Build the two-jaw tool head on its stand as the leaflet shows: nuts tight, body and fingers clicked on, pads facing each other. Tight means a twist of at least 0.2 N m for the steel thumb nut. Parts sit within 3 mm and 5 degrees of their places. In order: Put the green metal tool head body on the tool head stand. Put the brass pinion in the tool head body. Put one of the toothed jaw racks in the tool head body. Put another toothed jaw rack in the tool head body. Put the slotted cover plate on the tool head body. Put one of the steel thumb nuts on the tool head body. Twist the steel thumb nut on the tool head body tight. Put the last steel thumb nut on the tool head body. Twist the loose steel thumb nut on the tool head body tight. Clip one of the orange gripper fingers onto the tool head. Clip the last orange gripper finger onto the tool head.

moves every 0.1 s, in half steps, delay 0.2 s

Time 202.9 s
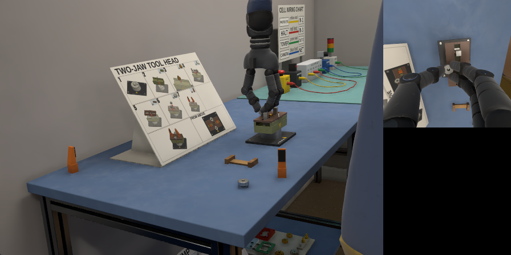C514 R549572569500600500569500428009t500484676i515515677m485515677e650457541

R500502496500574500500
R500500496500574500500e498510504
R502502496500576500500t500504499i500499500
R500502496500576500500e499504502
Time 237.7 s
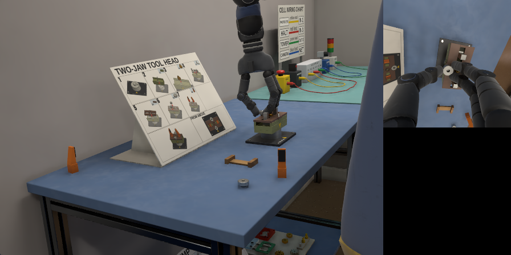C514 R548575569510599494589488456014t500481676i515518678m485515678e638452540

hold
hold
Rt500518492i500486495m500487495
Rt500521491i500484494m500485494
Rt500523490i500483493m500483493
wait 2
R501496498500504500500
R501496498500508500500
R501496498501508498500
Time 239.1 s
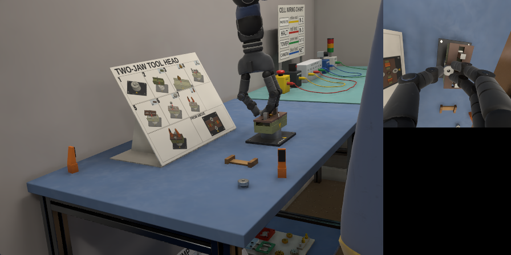C514 R548575569510599494586488451012t500482676i515517677m485515677e638453540

R501496498500510500500
R501496498500510500500
R501496498501508498500
R501496498501510498500
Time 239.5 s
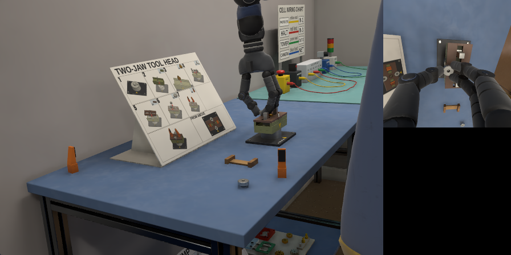C514 R548575569509599493582489444011t500482676i515517677m485515678e639453540

R501498498500510500500
R501498498500510500500
R501496498500510500500
R499496497501508498500
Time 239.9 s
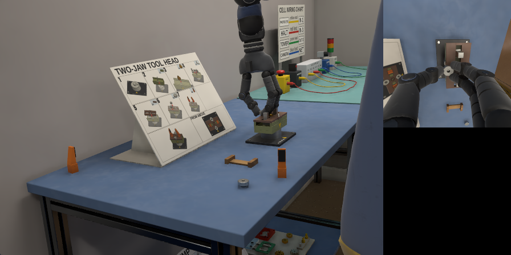C514 R548575569509599492579489440011t500482676i515516677m485515678e639454540

R500498496501506498500
hold
R502496496500504500500
R502496496500506500500
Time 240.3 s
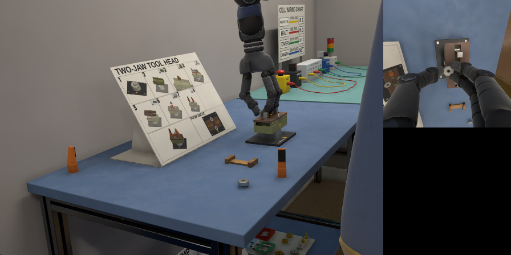C514 R548575569508599492576488436012t500482676i515516677m485516678e639454541

hold
R500498496501504498500
R500498496501504498500
R502498496500506500500
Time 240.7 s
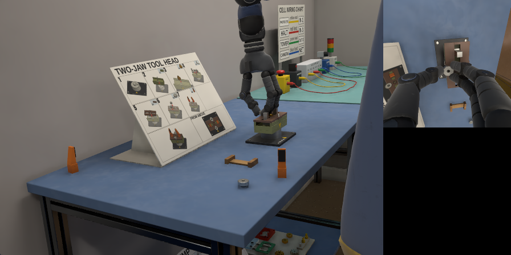C514 R548575569508599492575489434011t500482676i515516677m485516678e640455541

hold
R502498496500506500500
hold
R500498496501506498500
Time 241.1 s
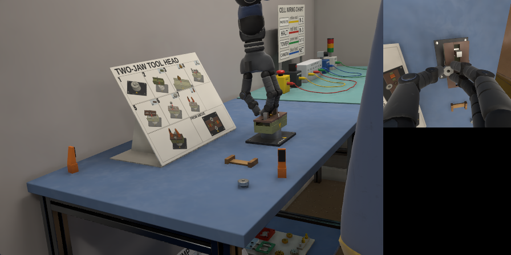C514 R548575569508599492573489433011t500482676i515516677m485516678e640455541

hold
R500498496500504500500
R502498496500506500500
hold
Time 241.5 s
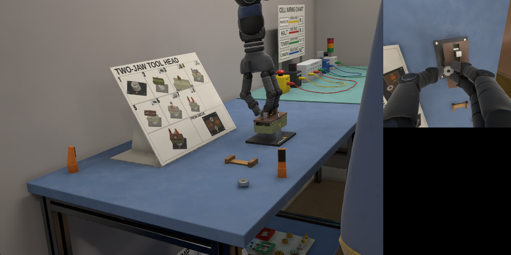C514 R548575569508599492572488431011t500482676i515516677m485516678e640455541

R500498496501506498500
hold
R500498496500504500500
R500498496500506500500
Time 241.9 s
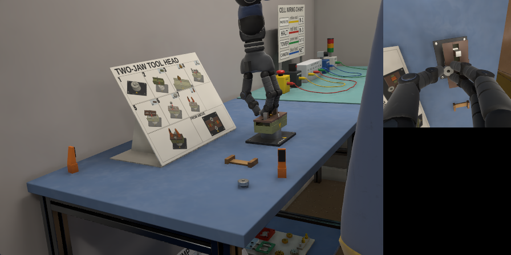C514 R548575570508599492570488429011t500482676i515516677m485516678e640455541

hold
R500498496500504500500
R500498496500504500500
hold
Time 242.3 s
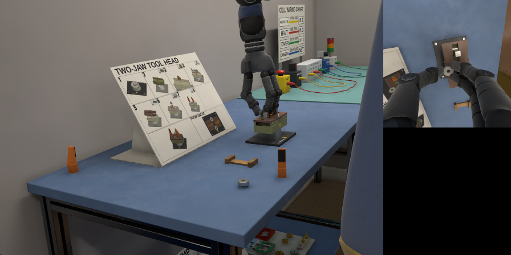C514 R549575570507599491568489428011t500482676i515515677m485516678e641456541

Ri500487494m500481492
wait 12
R499496497500500500500
hold
hold
hold
